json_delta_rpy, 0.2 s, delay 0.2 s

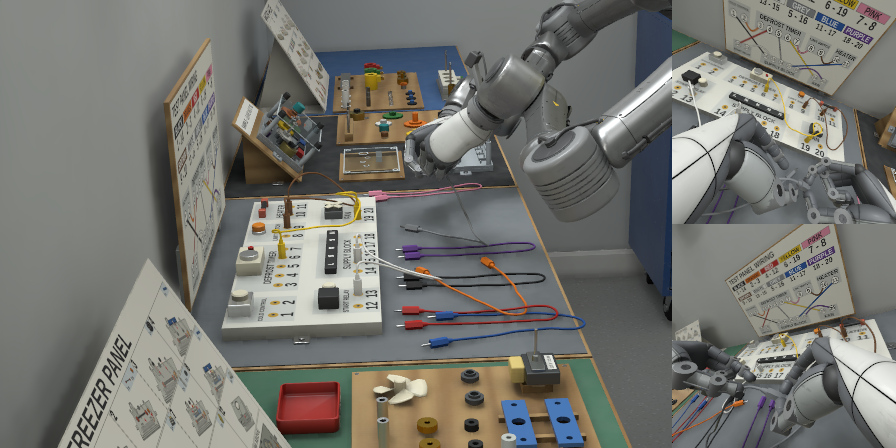R 549 -120 108, -9 86 -51, 99 11 0, 0, tips 18 40 122, 19 60 124, 7 49 68, -11 46 61. L 543 -71 149, 8 -76 -64, -82 -42 39, 11, tips 15 -31 134, 16 -70 136, 7 -47 80, -11 -43 71. Base. Camera 664 1831 734, 3 -94 -34, -100 -2 -5

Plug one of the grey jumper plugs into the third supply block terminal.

{"left": {"position": {"x": 0.5, "y": -0.2, "z": -0.4}}}
